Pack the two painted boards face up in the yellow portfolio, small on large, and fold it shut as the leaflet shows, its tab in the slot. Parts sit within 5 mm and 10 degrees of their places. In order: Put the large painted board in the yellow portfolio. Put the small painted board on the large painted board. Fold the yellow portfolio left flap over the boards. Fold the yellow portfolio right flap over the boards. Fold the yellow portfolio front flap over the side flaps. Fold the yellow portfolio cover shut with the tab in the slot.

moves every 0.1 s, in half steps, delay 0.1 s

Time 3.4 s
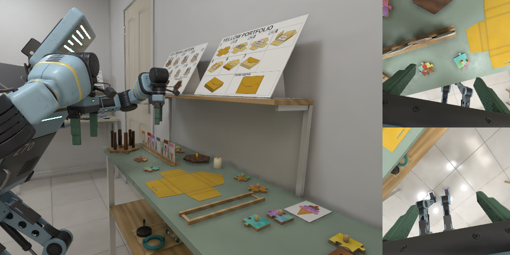C508 R418538417500600500503500400110e409518349 L458537519500600500503500400110e408515567

hold
R500502494500508500500e492494488 L494500503500508500500
R502504485500520500500e481484476 L483500505500520500500e486490518
R502508469500542500500 L467498508500542500500
R501510453500564500500 L451498515500564500500
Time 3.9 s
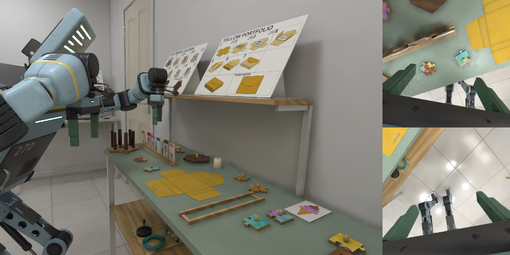C508 R418539414500600500487500401110e405516345 L455537520500600500486500401110e406514571

R501516442500578500500 L441502518500578500500e444438554
R503516438500584500497e421448434 L435500521500584500500e431412557
R500514435500586500500e420448438 L427496523499590501500e435448553
R499512431500592500500e428484447 L425498522499590501500e455496543
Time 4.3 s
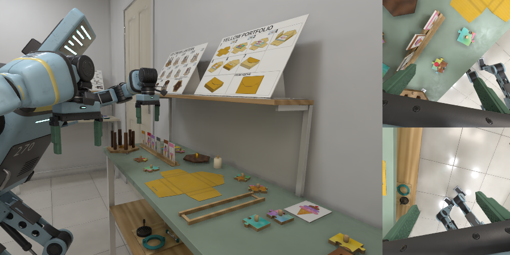C508 R419542401500600500432500426107e391511332 L441537524500600500432500427110e394504582

R502518434500590500500e444512459 L434502519500588503500e464516538
R505516437500588500500e449514465 L438502521501588501500e463518536
R503516438500586500500e451516469 L442502525500588500500e463518534
R503518438500586500500e450516472 L450500532500586500500e463518531
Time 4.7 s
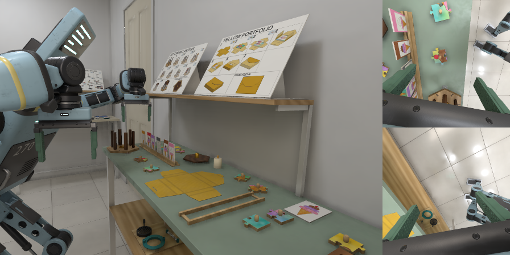C508 R419546387500600500401500484107e379514324 L427538529500600500401500485110e386507590

R507520437500588500500e452516476 L465500539501586501500e465518529
R509520435500588500497e454516479 L481500547501588501500e465518527
R507522437497588500500e456514481 L486500550500588503500e463514525
R506522438499586501500 L488500552501588501500
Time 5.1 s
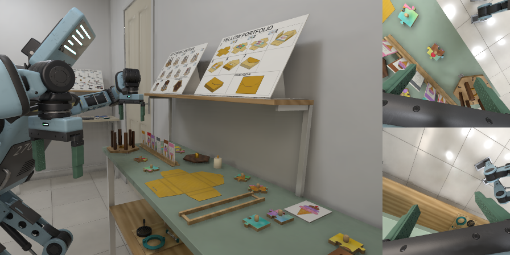C508 R420550373500600500413500548104e369517319 L421538538500600500412499548110e378511596

R506522438500586500500 L489500553500588500500
R507522437500588500500 L489502553500588500500
R507522439499586499500 L489500553500586500500
R507520442497580500503 L489500550500582500500
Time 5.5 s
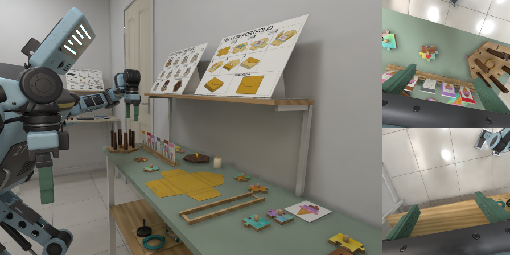C508 R422555359500600501460499592104e360520317 L419538550500600500460500591110e370515600

R507516454499566501500 L492500539500568500500
R504510466500546500496 L494502527500548500500
R504506480500526500500 L496500514501526499500
R500502492500510500500 L497500506501510499500
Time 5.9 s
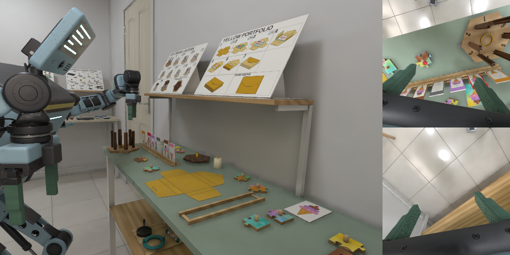C508 R423558351499600500496499600102e357521316 L418538556500600500496500600110e366517602

Le497496500
hold
hold
hold
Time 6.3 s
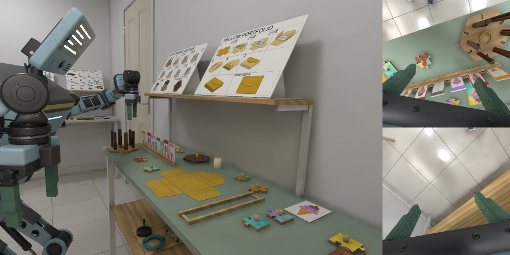C508 R423558351499600500497500600102e357521316 L417538556501600501497499600110e365516602

B501500501
B504497506
B510491514
B518485525
R503504497500500500500 B526480534
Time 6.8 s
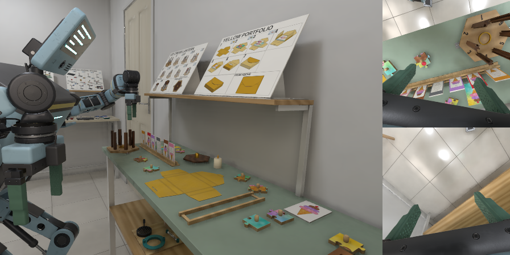C508 R428557352500600500494500600102e367521314 L417538557501600500494500600110e364516601

B532475542
B537472548
L503500500 B540470554
L503500500 B543468557
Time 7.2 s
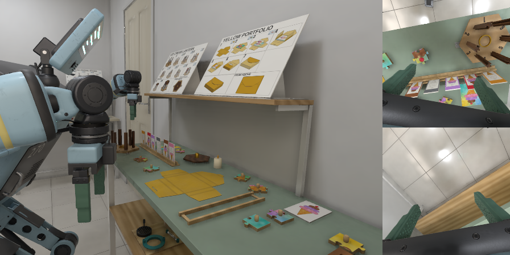C508 R457558357500600500481500598102e403521312 L419538559501600501481500598110e360516595

B544467559
B544467559
B543468557
B541469554
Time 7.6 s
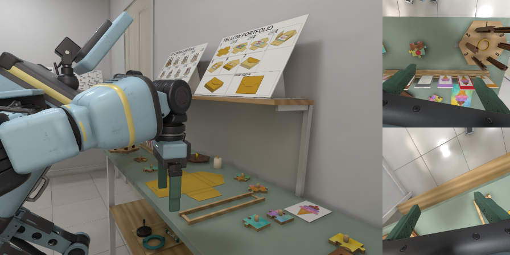C508 R493558370500600500464500593102e448521316 L420538562501600501464499593110e355516587

B537472549
B532476543
R499498501 B525480534
B519485526
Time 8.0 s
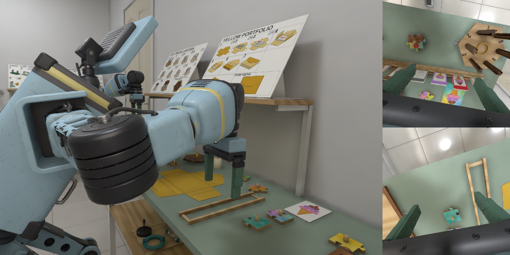C508 R521558385499600500451500587102e481521324 L421538565500600501451499587110e353516581

B512491516
B505496507
hold
hold
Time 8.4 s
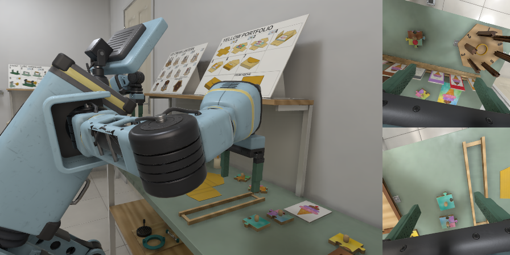C508 R528558390499600500447500585102e488521327 L421538566500600501448500585110e353516579

hold
hold
hold
hold
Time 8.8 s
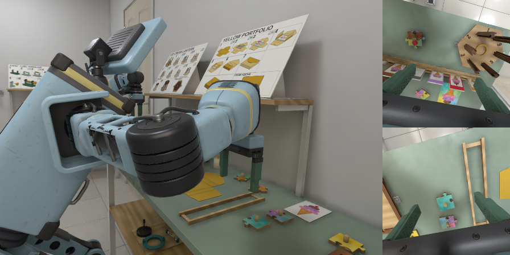C508 R528558390500600500447500585102e488521327 L421538565500600501448500585110e353516579

hold
L509510513503500494500
L520524531508500488500
L533542551512500481500
L546556569517500474500
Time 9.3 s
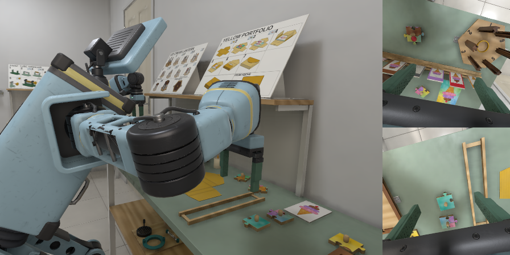C508 R528558390500600500447500585102e488521327 L424541570506600505448500585110e350519579

L554560578517500471500
L557558581517500471500
L557552578514500477500
L556546571511500485500
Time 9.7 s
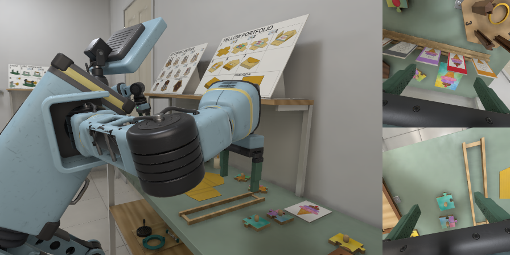C508 R528558390500600500447500585102e488521327 L435554586526595516448500585110e348523578

L549550560506500492500
L540558547501500499500e527512506
L529566535495500507500e535510506
L526570525491500514500e553512508
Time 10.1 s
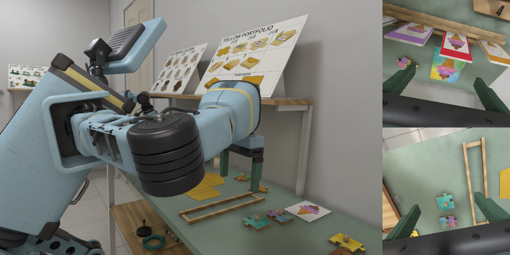C508 R528558390500600500447500585102e488521327 L445565598529594518448500585110e355526580

L530568524485500525500
L535558527482502530500
L537550526482504530500
L533544521486504526500
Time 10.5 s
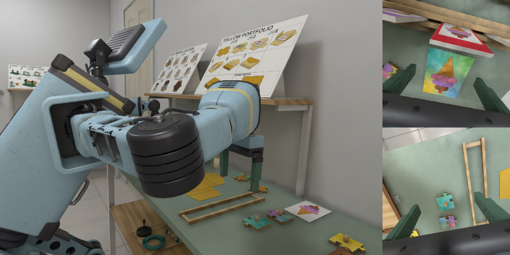C508 R528558390500600500447500585102e488522327 L452579604511599506449500586110e374529580

L523530514492502515500
L511520506497502508500
L501510501
L500504500
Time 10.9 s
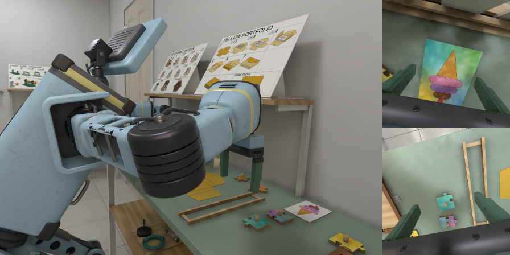C508 R528558390500600500447500585102e488522327 L456585606500600500451500587110e384531579

hold
hold
L497504503
L494508505500498500500
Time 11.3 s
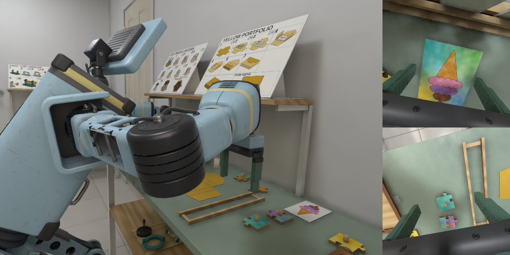C508 R528558390500600500447500585102e488522327 L456586607500600501451499587110e384531579

L496510504
L499512501
L500514500
L500514500
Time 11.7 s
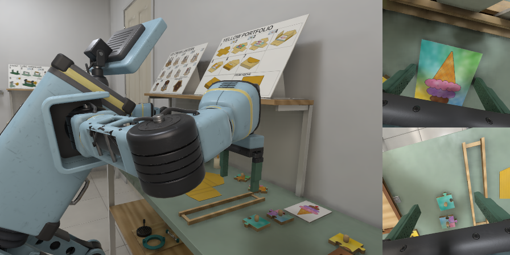C508 R528558390500600500447500585102e488522327 L455588607500600500450500586110e383532579

L500510500
hold
hold
L500504500500500500485
hold
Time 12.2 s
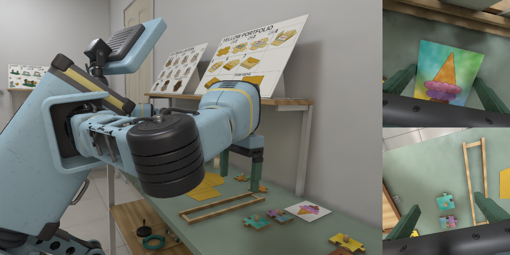C508 R528558390500600500447500585102e488522327 L455589607500600500450500587109e383532579

hold
hold
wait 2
R507504502 L499494499
R514508504501500499500 L499486499
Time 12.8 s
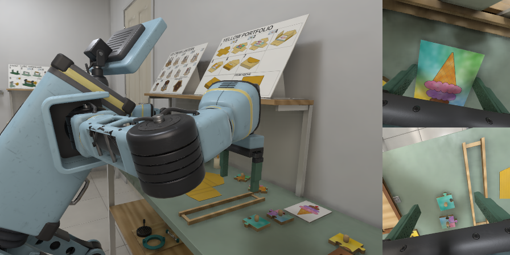C508 R528558390500600500447500585102e488522327 L455589607500600500450500587104e383532579

R522514507 L501480499501500499500
R531520507502500496500 L503478492503500497500
R538524509502500496500 L510470472505498490500
R539524508503500494500 L520464447508496485500e466488504
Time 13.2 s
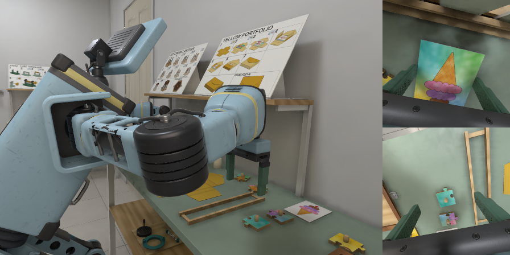C508 R536563392502600501447500585102e490522329 L456583603505600504449500586104e381531580

R539524508503500494500 L536468421511496482500e479486503
R541526509503500494500 L550476401511496482500
R541528509502500496500 L561488391506496486500
R539524510502500496500 L568494390502496493500
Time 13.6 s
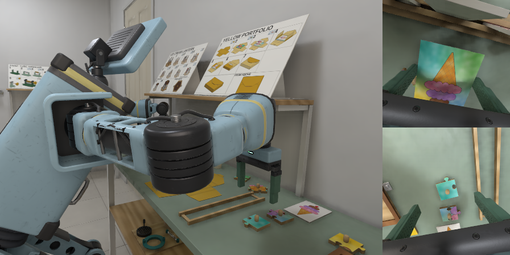C508 R543568394505600503447500585102e493523332 L466578584516598510446500584104e380529580

R539524510503500494500 L569498392500496497500
R540524512 L573496390500496497500e579496480
R540520512502500496500 L572498392499490496500
R542518513 L573498393497482494500
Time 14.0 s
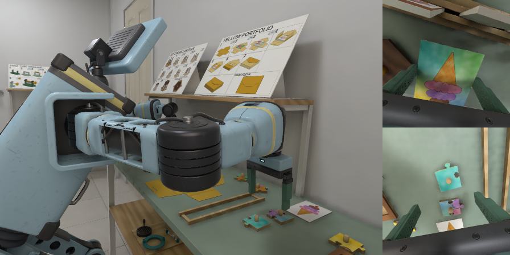C508 R552573396508600505447500585102e497524336 L481578561518598511442501582104e397530575

R540514515 L576500396496472493500
R540510518499500501500 L577498398495464491500
R542510519 L570498399495458491500
R542510519500500503500e526496538 L560496400493454490500e578500443
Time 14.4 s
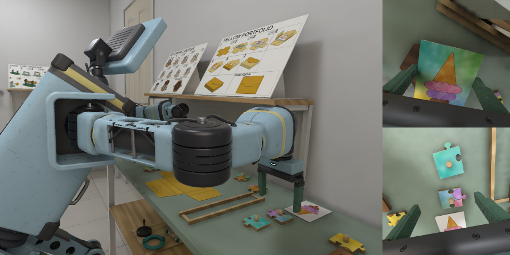C508 R561575400507600504447500585102e502524343 L497578538520597513424507564104e417532564

R542510519500500503500 L549494399492450488500e566498445
R540508518499500501500 L536490400489446488500
R540510518497500503500 L521494398488444492500
R539508519497500503500 L511498396487444495500
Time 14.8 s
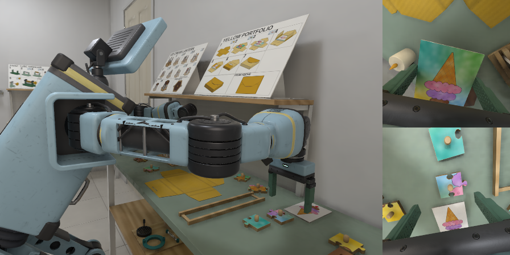C508 R570577403504600503447500585102e508524352 L505576516522597514406517529104e430532552

R537510520497500503500 L498502391486444502500
R537512520497500503500 L486504386483444508500
R537512520497500503500 L479508384481446509500
R536512522497500503500 L476512384482448510500
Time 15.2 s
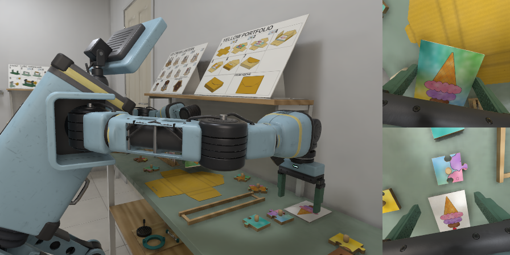C508 R578580408502600501447500585102e513525364 L503577492513599509402514486104e439536538

R529514517497500503500 L476516381484450512500e533516427
R519518512 L479520381485454513500e530498429
R511518506 L482526400489464512500e523496442
R504518502 L488530427494474508500
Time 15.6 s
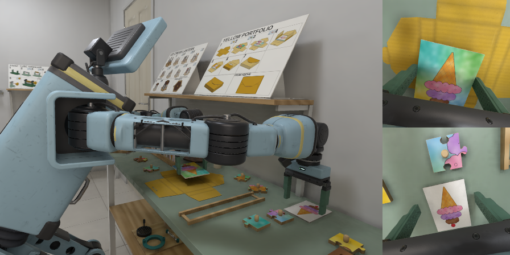C508 R583583411500600500447500585102e515526373 L498582467501600502411502454104e446537523

R500514500 L493526460496486504500
R500510500 L498518486
L499510499
L500504500500500500500
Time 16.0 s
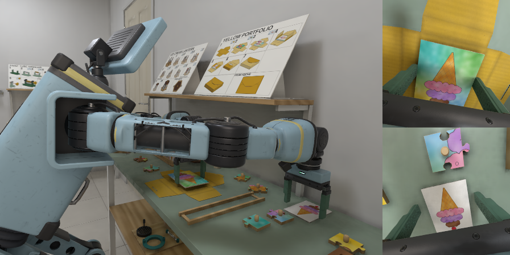C508 R583586411500600500447500585102e515527373 L497586462500600500414500448104e446540520

hold
hold
L500506500
L499514499
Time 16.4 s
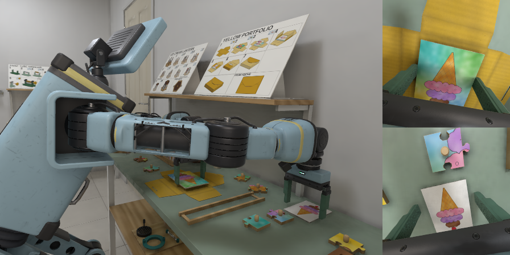C508 R583586411500600500447500585102e515527373 L497586462500600500414500448104e446540519

L499514499
L500508500
L501504501
L500502500500498500514
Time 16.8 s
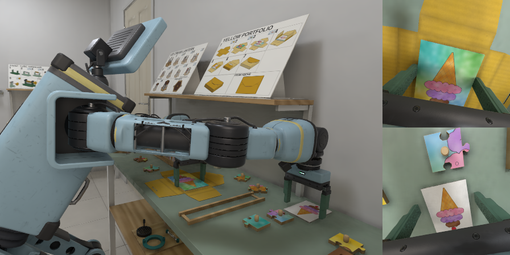C508 R583586411500600500447500585102e515527373 L497589462499600500414500448104e446541519

hold
L500500500
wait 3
R504504504 L500492500
R508508509 L500484500
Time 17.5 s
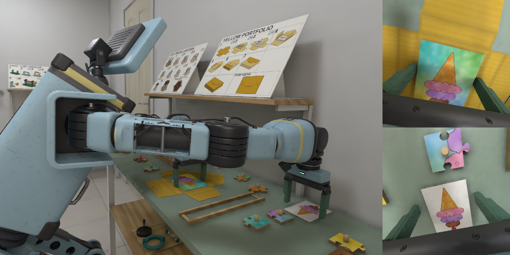C508 R583586411500600500447500585102e515528373 L497588462499600500415500448110e446541519

R507512507 L500476500
R503512503 L497472503500498500489
R501514499 L488470516500488500500
R500514500 L477472534500474500476e489482542
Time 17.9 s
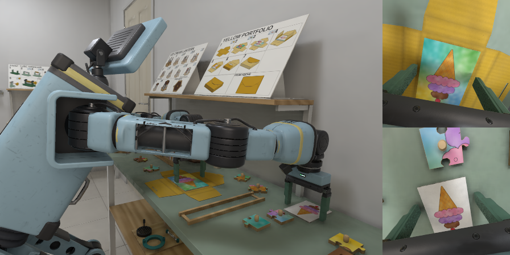C508 R584588412500600500447500585102e516529375 L496582463500600500417500444099e446539521

R500510500 L471480548500466500500e483484556
L469486549500466500500e480486556
L480492532499480501500e487490536
hold
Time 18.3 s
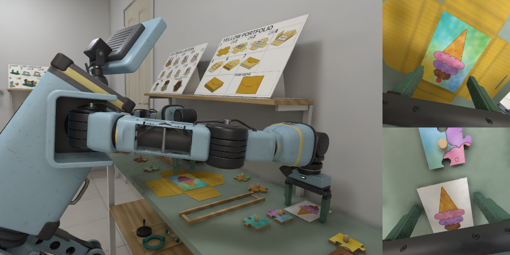C508 R584589412500600500447500585102e516529375 L490579472500600500431500428082e443536532

L500500500501498501500
R499504501499500501473
L500500500500500500500
hold
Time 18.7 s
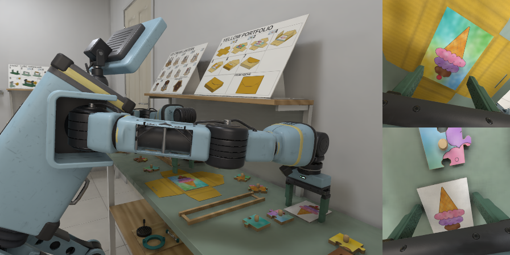C508 R584589412500600500447500585085e516529376 L490579472499600500431500427082e443536532

hold
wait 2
R501496499 L498502504500496500503
R500488497 L497502508500490500489
R500480500 L492500515500480500500
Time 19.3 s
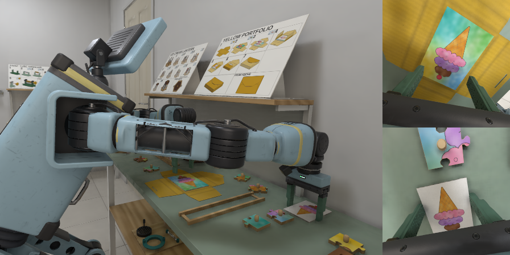C508 R584589412500600500447500585084e516529376 L490579473500600500433500426085e442536533

R497476500 L486498521500472500482
R490468495501500499500 L482500525500468500500
R481460488 L482500525500468500491e486496526
R459464478503498497500 L482500525500468500500e486492526
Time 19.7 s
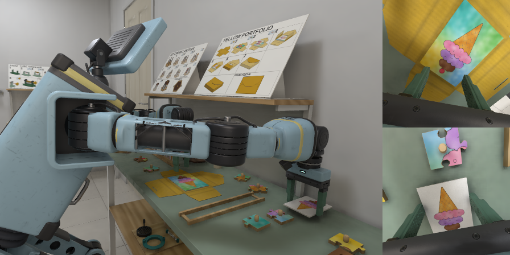C508 R583583411501600500447500585084e515526371 L487579477500600500450500414055e439537538

R436472471503492494500 L483500523500470500491e486496523
R417484470503484494500 L483500523500470500500e485500525
R403490477503478497500 L485500522500472500500
R396496492501468499500 L485500525499470501490
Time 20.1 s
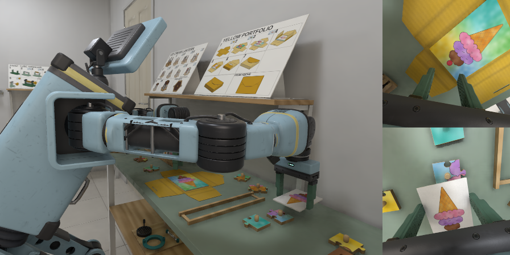C508 R568577405505600502440501580084e507525350 L483579482500600500471500404043e436536543

R393498516499458501500 L483500526499468501500e483484526
R395502542497450503500 L483500526501468501492e482474530
R398502560497444506500e501494501 L483500526500468500500
R402502570495442507500 L482504527500466500494
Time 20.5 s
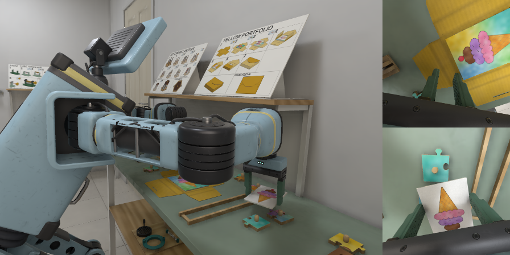C508 R545577411505600502418502557084e503524344 L480579488500600500494500400025e432534549

R404500576494440505500 L482504527500466500500
R405504583496440504500 L482506527500468500494
R411508589498440504500 L482508530500468500500
R415510593500440503500e534498577 L482508530501466501495
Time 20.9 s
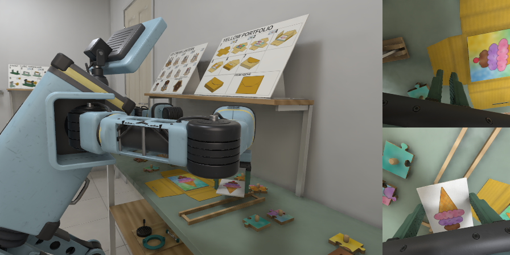C508 R525577428501600500401501516084e509525354 L476580494500600499519499402013e427536555

R416510598500440500500 L482508527501466501500
R419510598500442500500 L482508527500468500493
R422512595501444501500 L483510526500470500500
R432516583501450501500e517506590 L486514521499476501500
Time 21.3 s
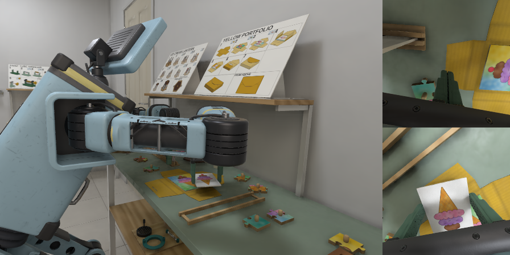C508 R507580449501600499404500472084e516525375 L472582500500600500543500410000e422537559

R446520565501460501500 L491518514500484500500
R467520544500474500500 L495518507500492500500
R483518520500488500500 L498514504
R495514507 L500510500
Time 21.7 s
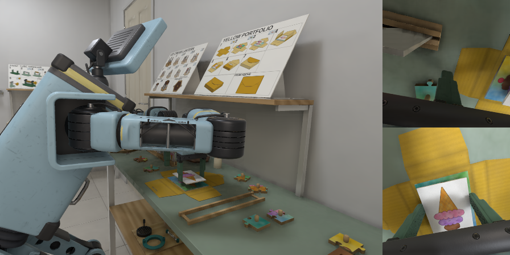C508 R497584461500600499415500448084e517527387 L470585503500600499552500415000e420540561

hold
L500502500
hold
L500500500
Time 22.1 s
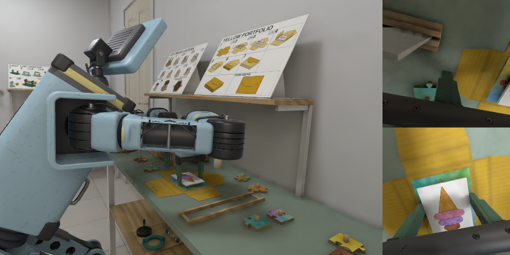C508 R497585461500600500415500448084e517528387 L470586503500600500552500415000e420540561

R500502500
R500508503500498500500
R500512503
R500510503
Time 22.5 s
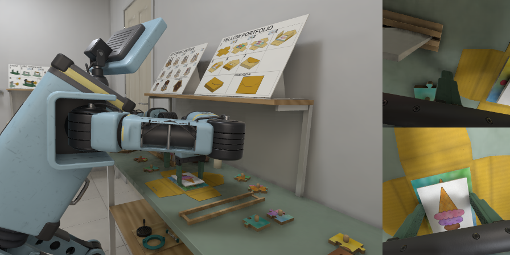C508 R497587462500600500415500447084e517528388 L470586503499600500552500415000e420540561

hold
R500502500
R500502500500500500514
R500500500500500500510
